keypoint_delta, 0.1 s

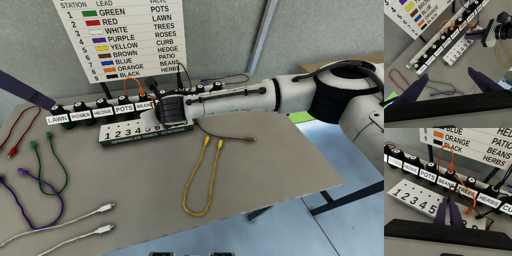R -136 422 417, -38 69 61, 85 0 53, 12. L -367 216 281, 15 94 31, 90 0 -44, 128. Base. Head 0 50. Camera 494, 0 76 65, 100 0 0

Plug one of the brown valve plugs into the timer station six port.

R500510501510500505490500493 L500500500 B500500500 E501500
